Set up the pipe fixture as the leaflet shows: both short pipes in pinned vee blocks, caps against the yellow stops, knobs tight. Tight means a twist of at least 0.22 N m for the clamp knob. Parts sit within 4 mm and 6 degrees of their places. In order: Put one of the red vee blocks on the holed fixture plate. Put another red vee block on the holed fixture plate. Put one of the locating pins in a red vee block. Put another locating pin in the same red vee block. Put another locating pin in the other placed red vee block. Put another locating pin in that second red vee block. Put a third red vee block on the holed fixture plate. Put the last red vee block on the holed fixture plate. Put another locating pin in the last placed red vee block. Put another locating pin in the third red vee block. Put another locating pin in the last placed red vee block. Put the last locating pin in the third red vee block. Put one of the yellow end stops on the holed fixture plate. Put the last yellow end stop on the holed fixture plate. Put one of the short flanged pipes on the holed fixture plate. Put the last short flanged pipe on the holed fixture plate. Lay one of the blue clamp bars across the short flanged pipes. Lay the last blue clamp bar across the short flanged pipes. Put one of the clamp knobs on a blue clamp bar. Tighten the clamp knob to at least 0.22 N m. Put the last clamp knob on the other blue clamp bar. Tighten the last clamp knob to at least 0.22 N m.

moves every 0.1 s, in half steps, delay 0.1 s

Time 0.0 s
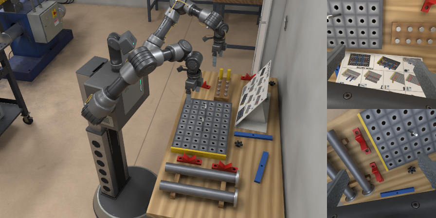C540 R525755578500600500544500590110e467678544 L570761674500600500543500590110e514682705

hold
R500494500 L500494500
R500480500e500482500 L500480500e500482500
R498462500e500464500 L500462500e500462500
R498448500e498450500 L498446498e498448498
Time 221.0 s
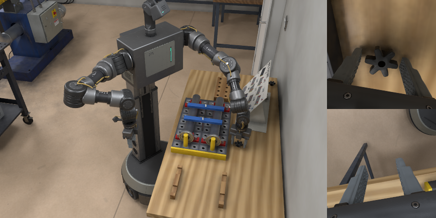C540 R444808551500600500523500597045e388718544 L594845578500600500589500455048e580746633

L500500500500500500490
L500496500500500500490
L500480500500500500490
L500464500
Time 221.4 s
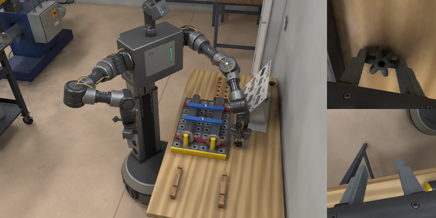C540 R444808551500600500523500597045e388718544 L594844578500600500589500455047e581746633

L500456500
L499460503
L501474502
hold
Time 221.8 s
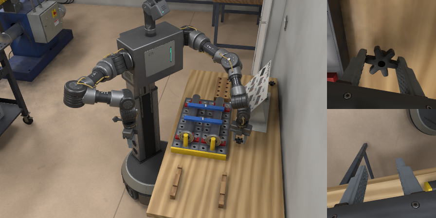C540 R444808551500600500523500597045e388718544 L594837579500600500589500455047e583740634

L500498500
hold
hold
L481476503500494500500
L461452506500490500500
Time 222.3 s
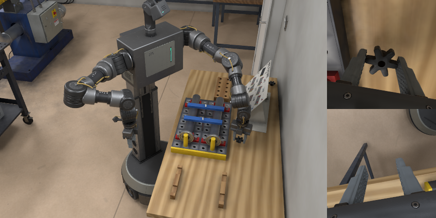C540 R444808551500600500523500597045e388718544 L594836579500600500589500455047e583740634

L442428509500486500500
L430418516500484500500
L423410520500482500500
L421410529501480502500e515434519
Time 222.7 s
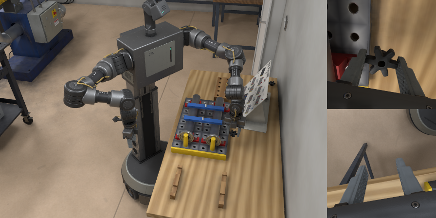C540 R444808551500600500523500597045e388718544 L580821581501600499594499465047e588728638

L418418538501480502500e509432518
L414432547501480502500e503430517
L406448557501480502500e499440513
L401462565503480501500e495456508
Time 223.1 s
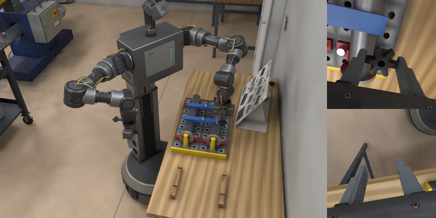C540 R444808551500600500523500597045e388718544 L564807589501600499598499478047e589715641

L401476567501482502500e494476502
L407486566501482502500e482470495
L424504555502484503500e482480490
L446518539503488501500
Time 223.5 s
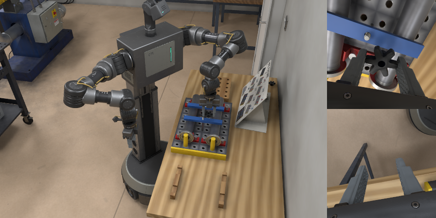C540 R444808551500600500523500597045e388718544 L548803600501600498599499488047e588711641

L472518520
L491510508501498502500
hold
hold
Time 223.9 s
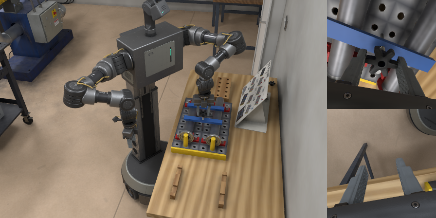C540 R444808551500600500523500597045e388718544 L543806603500600500600500492047e586711639

hold
L498506501
L500512500
L501516502
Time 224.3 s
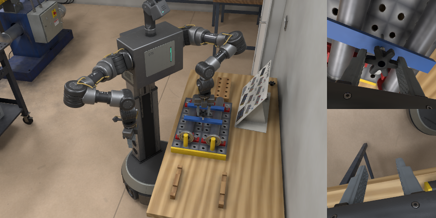C540 R444808551500600500523500597045e388718544 L543807604500600500600500492047e586711639

L503516501
L501512502
hold
hold
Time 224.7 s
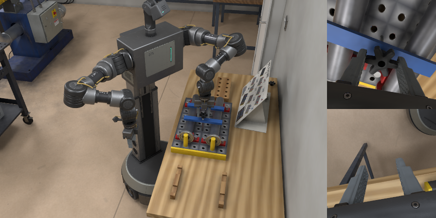C540 R444808551500600500523500597045e388718544 L544810604500600500600500492047e586714639

hold
L500504500
L500510500
L500514500
L500512500499504498500
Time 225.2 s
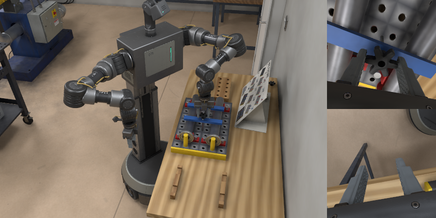C540 R444808551500600500523500597045e388718544 L543811603500600500600500492047e586715639

L500508500499532498500
L500504500500564500500
L500504500500596500500e492484498
L500504500499614498500
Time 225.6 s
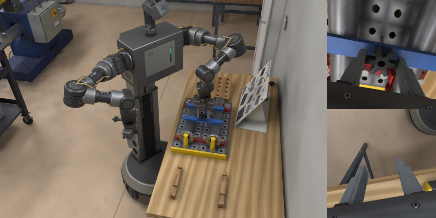C540 R444808551500600500523500597045e388718544 L544812603500600499591500458047e586714638

L500504500499624498500
L500504500499626498500
L500504500499626498500e485480495
L500504500499626498500
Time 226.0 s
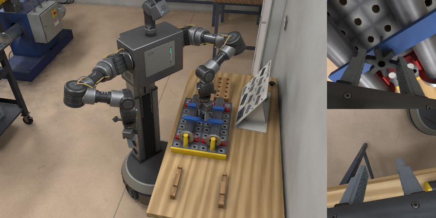C540 R444808551500600500523500597045e388718544 L544812603500600500541500409047e584712638

L500504500499626498500
L500504500499628498500e485480495
L500504500499628498500
L500504500499628498500
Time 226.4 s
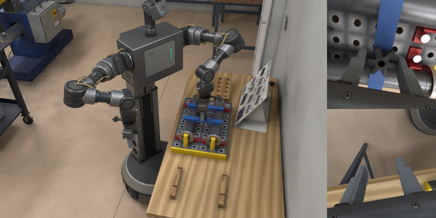C540 R444808551500600500523500597045e388718544 L544812604500600500452500413047e581706637

L500504500499626498500e483480496
L500504500499628498500
L500504500497626499500
L500504500497628499500e481480496
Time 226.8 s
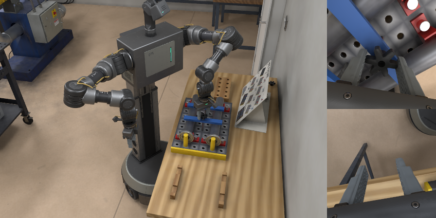C540 R444808551500600500523500597045e388718544 L544812604500600500403500477047e578703637

L500504500499626498500
L500504500499628498500e493494497
L500502500500626500500
L500502500500628500500e499502498
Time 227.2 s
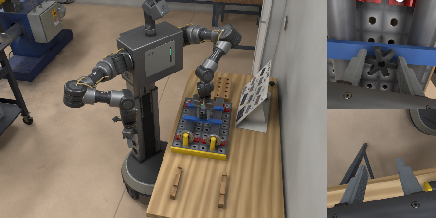C540 R444808551500600500523500597045e388718544 L544812604500600500417500556047e576700636

L500502500500626500500e506506501
L500502500500628500500
L498502501500628500500
L498502501500626500500e499502498
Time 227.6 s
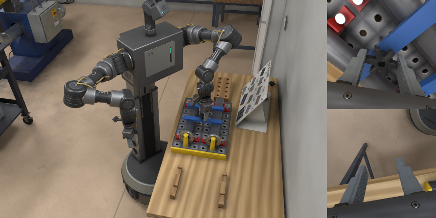C540 R444808551500600500523500597045e388718544 L544812604500600500476500597047e577701636

L498502501500614500500
L498502501500604500500
L498502501500582500500
L498502501500558500500
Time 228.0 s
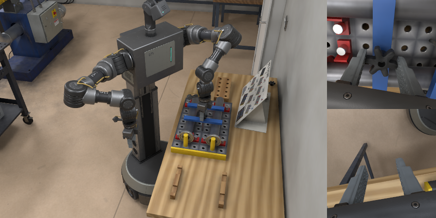C540 R444808551500600500523500597045e388718544 L544812603500600500552500585047e575700636

L498502501500530500500
hold
L498502501500502500500
hold
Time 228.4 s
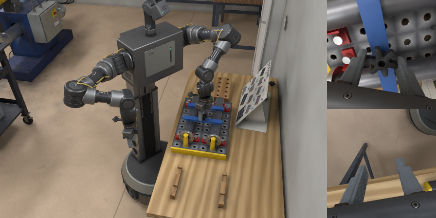C540 R444808551500600500523500597045e388718544 L544812603500600500563500577047e575699636

hold
L498502501500500500514
L498502501500500500512
hold
hold
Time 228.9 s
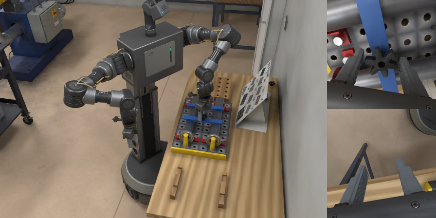C540 R444808551500600500523500597045e388718544 L543812604500600500564500577059e575699636

L500500500500482500500
L500500500500452500500
L502500499498418501500
L500500500498396501500
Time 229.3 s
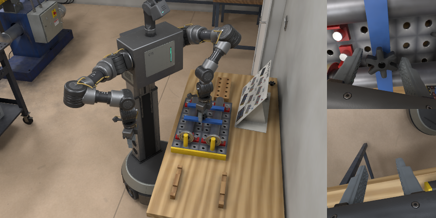C540 R444808551500600500523500597045e388718544 L543812603500600500541500591059e576701636

L501500502500382500500e514516503
L500500500500378500500
L500500500500378500500
L500500500500378500500
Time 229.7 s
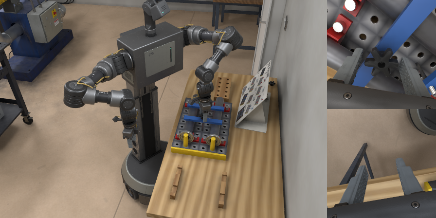C540 R444808551500600500523500597045e388718544 L543812603500600500464500593059e579704637

L501500502500376500500e513518501
L500500500500376500500
L500500500500376500500
L500500500498378501500
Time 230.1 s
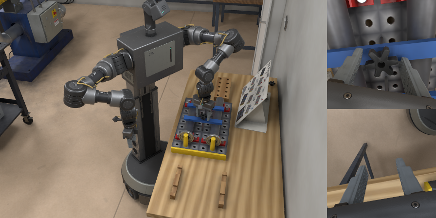C540 R444808551500600500523500597045e388718544 L544812603500600500407500538059e582708637

L500500500498376501500e512516504
L501500502500376500500
L498500501500378500500
L498500501500378500500
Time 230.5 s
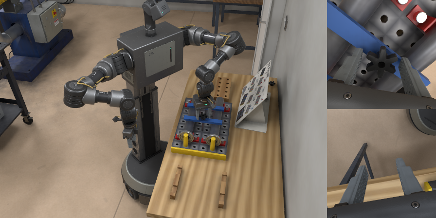C540 R444808551500600500523500597045e388718544 L544812604500600500405500468059e584711638

L500500500500376500500
L503500501500376500500e508516502
L500500500500376500500
L500500500500378500500
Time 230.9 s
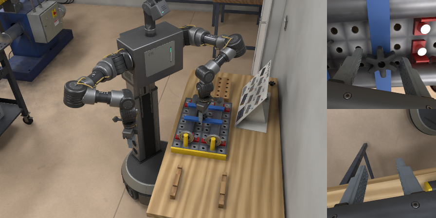C540 R444808551500600500523500597045e388718544 L544812603501600499468500405059e586716638

L498500501501378502500
L500500500498376501500e507514503
L500500500500376500500e497492499
L500500500500378500500
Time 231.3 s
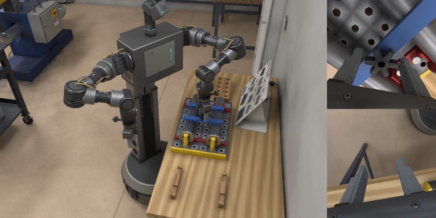C540 R444808551500600500523500597045e388718544 L544812603500600499547499412059e587718638

L500498500500382500500e500498500
L498500501500392500500
L500500500500408500500e503502501
L500500500498432501500e498486501
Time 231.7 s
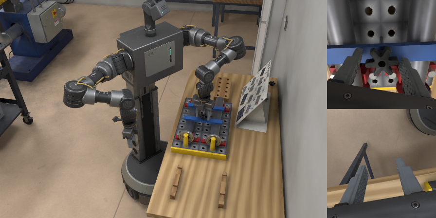C540 R444808551500600500523500597045e388718544 L543812603501600500594499465059e587719638

L501500502498456501500
hold
hold
hold
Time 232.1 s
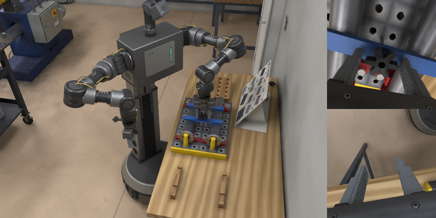C540 R444808551500600500523500597045e388718544 L543812604500600499599499484059e586717638

L502500499500500500460
L500500500500500500460
L500500500500500500460
L498500501500500500460
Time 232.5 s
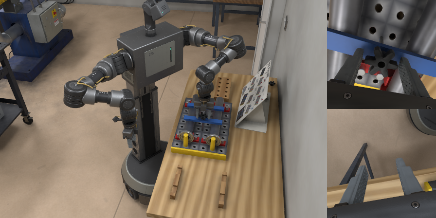C540 R444808551500600500523500597045e388718544 L544812604500600499599499484048e586717638

L500500500500500500490
L500500500500500500490
L500500500500518500490
L500500500500548500500
L500500500500580500500e492484498
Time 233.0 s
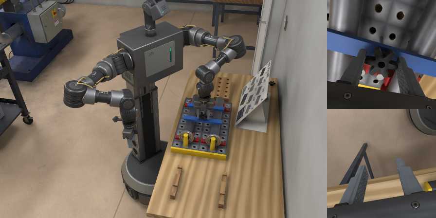C540 R444808551500600500523500597045e388718544 L544812604500600499598500481047e586717638

L500500500502604499500
L500500500502618499500
L500500500500622500500
L500498500499624498500e486476497
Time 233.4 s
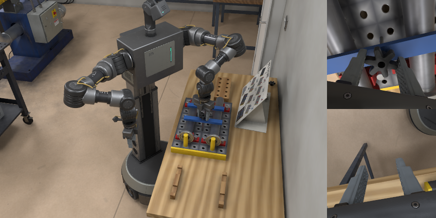C540 R444808551500600500523500597045e388718544 L544812604500600499561500421047e585714638

L500498500499624498500
L500498500499624498500
L500498500499622498500e485478495
L500498500499622498500
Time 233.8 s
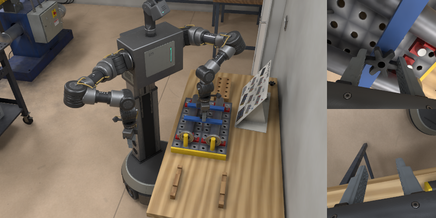C540 R444808551500600500523500597045e388718544 L544812604500600500483500401047e583709638

L500498500499622498500
L500498500499624498500e483478496
L500498500499622498500
L500498500499622498500
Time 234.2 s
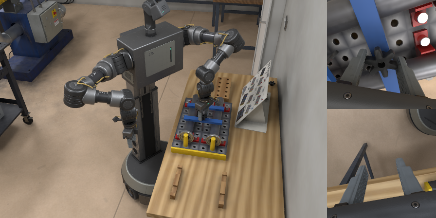C540 R444808551500600500523500597045e388718544 L544812603500600500417500444047e580705637

L500498500497622499500e482478497
L500498500497624499500
L500498500497624499500
L500498500497624499500
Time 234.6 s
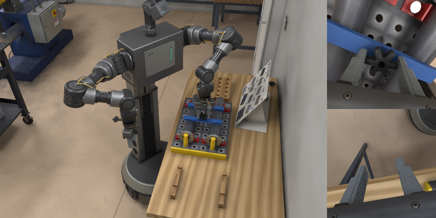C540 R444808551500600500523500597045e388718544 L544812603500600500402500522047e577702636

L500498500497622499500e498494501
L500498500499622498500
L500498500499622498500
L500498500500624500500e504502502
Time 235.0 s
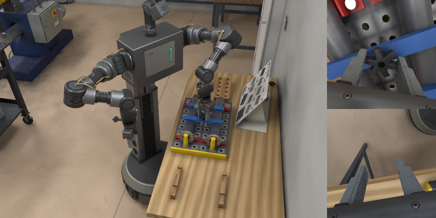C540 R444808551500600500523500597045e388718544 L544812604500600500449500586047e575700636

L500498500500622500500
L500498500498618501500
L500498500498610501500
L500498500500592500500
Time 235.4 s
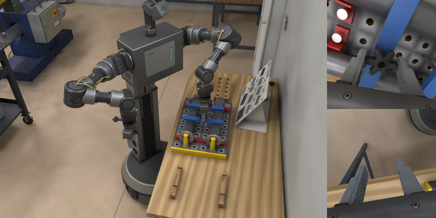C540 R444808551500600500523500597045e388718544 L544812604500600500517500599047e576700636

L500496500500568500500
L500496500500542500500
L500496500500520500500
hold
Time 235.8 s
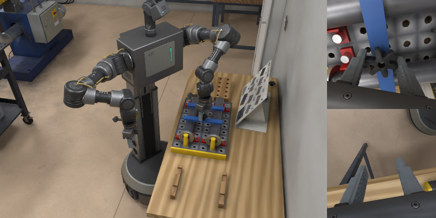C540 R444808551500600500523500597045e388718544 L544812604500600500561500579047e574699636

hold
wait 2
L500496500498500501514
L500496500498500501512
hold
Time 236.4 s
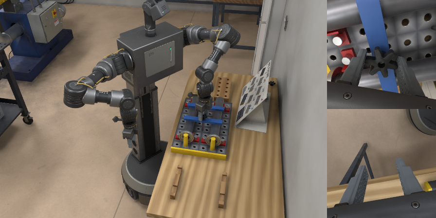C540 R444808551500600500523500597045e388718544 L544812604500600500563500577048e574699636

hold
L499500503500496500500
L498502501500468500500
L500502500500436500500
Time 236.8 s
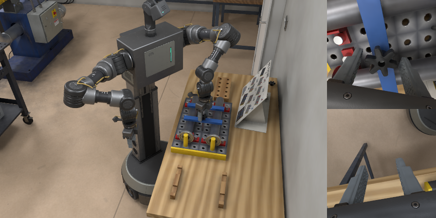C540 R444808551500600500523500597045e388718544 L543812604500600499558500581059e574698636

L500500500500406500500e513512501
L500500500500388500500
L500500500500378500500
L500500500500376500500e517518504
